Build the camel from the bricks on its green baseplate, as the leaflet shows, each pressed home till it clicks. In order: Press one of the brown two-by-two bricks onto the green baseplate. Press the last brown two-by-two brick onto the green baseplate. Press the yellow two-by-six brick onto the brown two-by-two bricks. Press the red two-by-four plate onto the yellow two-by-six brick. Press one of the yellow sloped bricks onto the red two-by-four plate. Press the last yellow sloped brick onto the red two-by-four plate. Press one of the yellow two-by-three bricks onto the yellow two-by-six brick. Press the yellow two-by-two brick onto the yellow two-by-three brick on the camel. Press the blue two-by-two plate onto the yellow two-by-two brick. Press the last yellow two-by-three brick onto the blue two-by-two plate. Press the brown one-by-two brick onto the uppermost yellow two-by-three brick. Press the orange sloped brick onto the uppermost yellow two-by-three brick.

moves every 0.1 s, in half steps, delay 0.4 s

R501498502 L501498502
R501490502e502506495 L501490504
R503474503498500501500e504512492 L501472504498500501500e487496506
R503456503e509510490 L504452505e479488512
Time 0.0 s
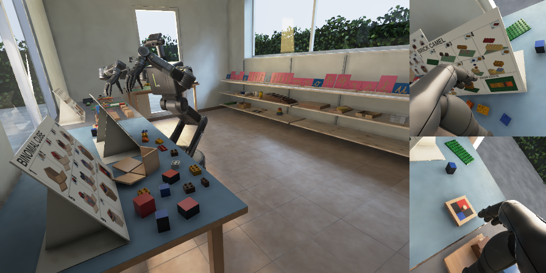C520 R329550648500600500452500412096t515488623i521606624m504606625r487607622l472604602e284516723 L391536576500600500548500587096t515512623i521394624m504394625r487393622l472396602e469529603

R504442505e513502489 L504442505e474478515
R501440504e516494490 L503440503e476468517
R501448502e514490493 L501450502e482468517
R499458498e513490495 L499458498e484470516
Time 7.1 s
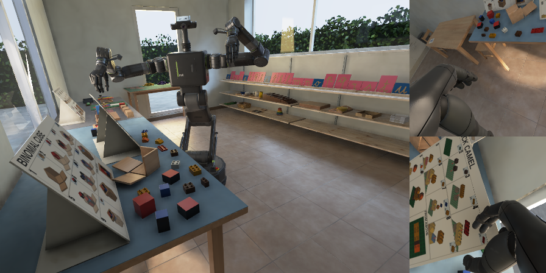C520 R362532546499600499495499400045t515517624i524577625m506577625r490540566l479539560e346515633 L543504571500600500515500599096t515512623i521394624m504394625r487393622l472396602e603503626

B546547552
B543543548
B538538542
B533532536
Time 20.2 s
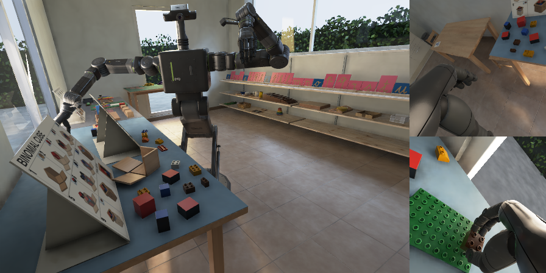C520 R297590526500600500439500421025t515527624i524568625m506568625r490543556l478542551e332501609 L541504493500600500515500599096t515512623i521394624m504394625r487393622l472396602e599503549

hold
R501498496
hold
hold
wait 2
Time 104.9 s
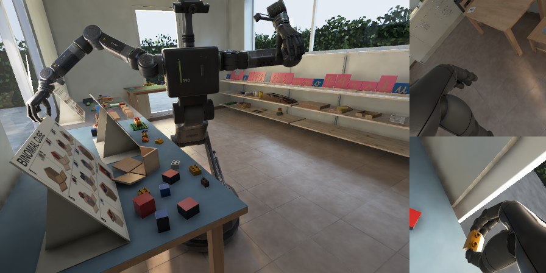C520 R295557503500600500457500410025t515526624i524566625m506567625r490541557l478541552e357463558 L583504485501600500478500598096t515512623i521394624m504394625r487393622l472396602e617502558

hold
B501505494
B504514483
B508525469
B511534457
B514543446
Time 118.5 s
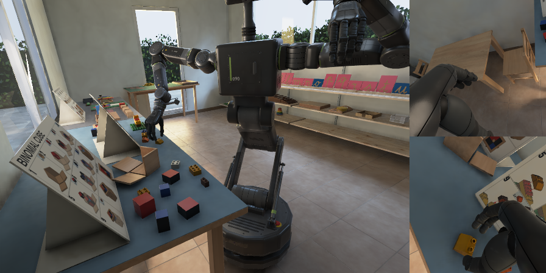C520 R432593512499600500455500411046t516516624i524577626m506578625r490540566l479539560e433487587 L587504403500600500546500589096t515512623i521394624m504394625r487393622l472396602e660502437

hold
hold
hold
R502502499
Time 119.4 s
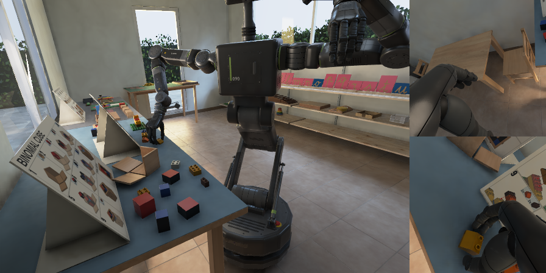C520 R432597512499600500455500411046t516516624i524577626m506578625r490540566l479539560e432491586 L587504403500600500546500589096t515512623i521394624m504394625r487393622l472396602e660502437

hold
Rt500505500i500494500m500495500
Rt500504500i500494500m500495500
Rt500504500i500494500m500495500
Rt500504500i500494500m500495500
Rt500505500i500497500m500495500
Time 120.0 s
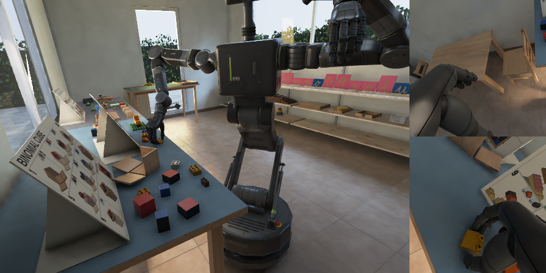C520 R432597512499600500455500411037t515520624i524573626m507573625r490540566l479539560e432491586 L587504403500600500546500589096t515512623i521394624m504394625r487393622l472396602e660502437

Rt500501500m500499500
Rt501515496i499492497m500494497r500500498l500500499
Rt503529490i498485495m499487494r500500497l501500497
Rt504538484i497481493m499482492r500500497
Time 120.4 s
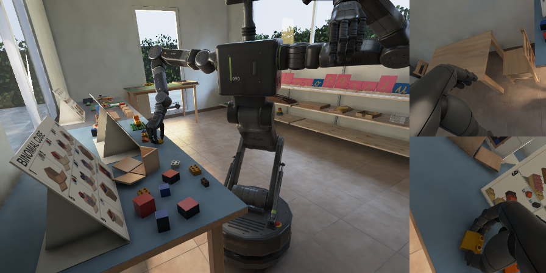C520 R432597512499600500455500411029t515523625i524567626m506568626r490540566l479539560e432491586 L587504403500600500546500589096t515512623i521394624m504394625r487393622l472396602e660502437

Rr500500497l501501497
R499492498i497480493r500500497
R499478498t505536485m499482492r500500497l500500498
R493466511500504500500r500500497l500500498
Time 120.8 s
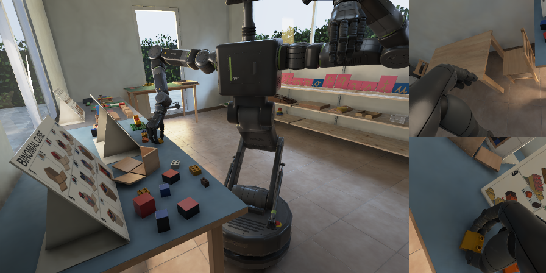C520 R432597512499600500455500411025t515526624i524566625m506567625r490540564l479539557e432491586 L587504403500600500546500589096t515512623i521394624m504394625r487393622l472396602e660502437

R479462531500508500500
R461464558500514500500r500501497l500501498
R446466584499518498500
R436470602499522498500
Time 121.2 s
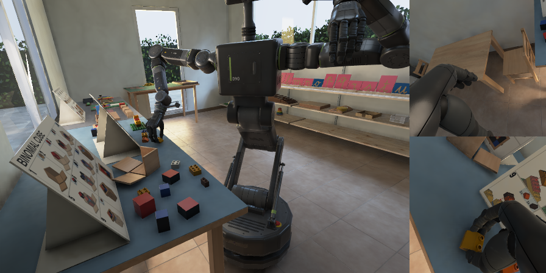C520 R432594513499600500455500411025t515526624i525566625m507567625r490540560l479540554e433488587 L587504403500600500546500589096t515512623i521394624m504394625r487393622l472396602e660502437

R432476610500524500500r500501499l500501498
R431480608500524500500
R431484608500526500500
R431482606500524500500r499501499
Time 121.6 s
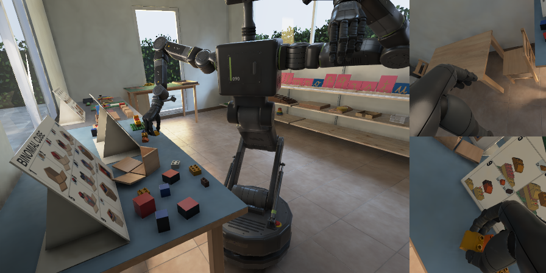C520 R422587527500600500445500417025t515526624i525566625m507567625r490541557l478541552e442477595 L587504403500600500546500589096t515512623i521394624m504394625r487393622l472396602e660502437

R428478605502524499500
R425474604502524499500
R428474605502524499500
R431478606501524502500
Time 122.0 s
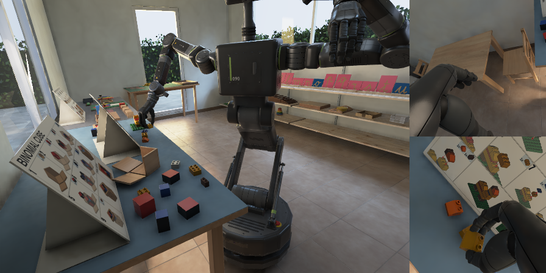C520 R409584549500600499432499427025t515526624i525566625m507567625r490542557l478542551e454474605 L587504403500600500546500589096t515512623i521394624m504394625r487393622l472396602e660502437

R429478609501524502500
R429478609501524502500
R427474609502526499500e499514504
R434478598502524499500e492518503
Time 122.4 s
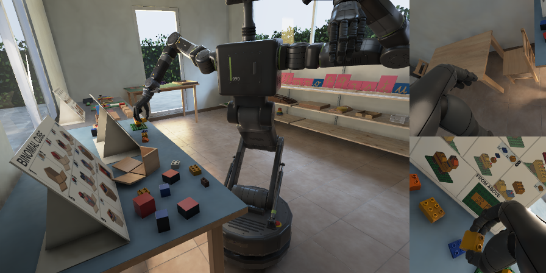C520 R396579570500600500421500439025t515526624i525566625m507567625r489542556l478542551e459473608 L587504403500600500546500589096t515512623i521394624m504394625r487393622l472396602e660502437

R446488582500520500500e487522500
R464502555501512502500
R483516525
R497518503
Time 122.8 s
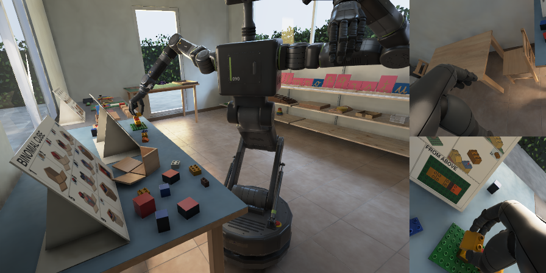C520 R382575591500600500412500453025t515526624i525566625m507567625r489542556l478542551e460475609 L587504403500600500546500589096t515512623i521394624m504394625r487393622l472396602e660502437

Rt506537485
hold
R501498497
hold
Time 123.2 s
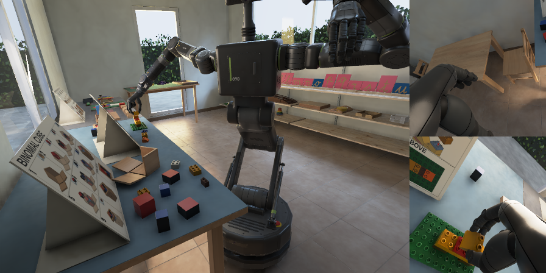C520 R378577599500600500409500457025t515526624i525566625m507567625r489542556l478542551e457479609 L587504403500600500546500589096t515512623i521394624m504394625r487393622l472396602e660502437

R499500498500502500500
R499500498500504500500
R498502501499506498500
R498504501
R498508501500502500500
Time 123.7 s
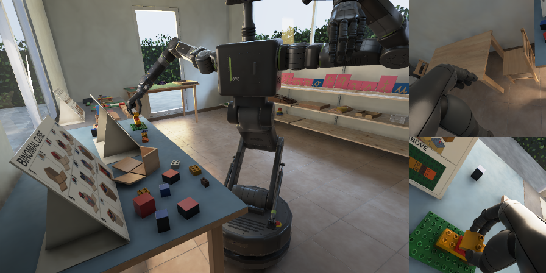C520 R378578599499600500409499458025t515526624i525566625m507567625r489542556l478542551e457480609 L587504403500600500546500589096t515512623i521394624m504394625r487393622l472396602e660502437

R499508498
R501506497
R501506497
R501506497
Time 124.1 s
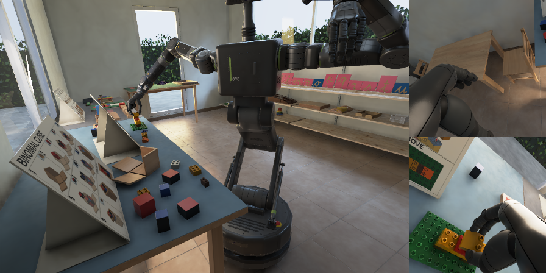C520 R377579599500600500408500460025t515526624i525566625m507567625r489542556l478542551e457480609 L587504403500600500546500589096t515512623i521394624m504394625r487393622l472396602e660502437

R500506500
R499504503
R498506501
R499508498
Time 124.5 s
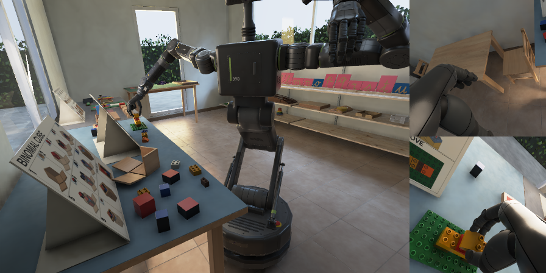C520 R377581599500600500408500460025t515526624i525566625m507567625r489542556l478542551e456482609 L587504403500600500546500589096t515512623i521394624m504394625r487393622l472396602e660502437

R501510497
R502510499
R499510498
R499512498
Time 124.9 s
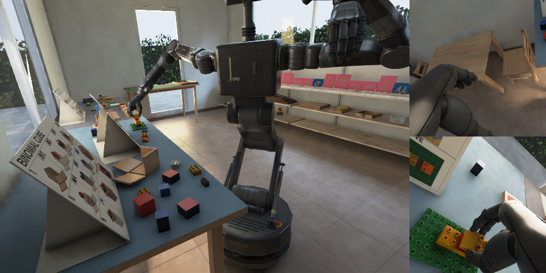C520 R377582600500600500408500460025t515526624i525566625m507567625r489542556l478542551e456483609 L587504403500600500546500589096t515512623i521394624m504394625r487393622l472396602e660502437

R499516498
R501520497
R499520498
R501524497
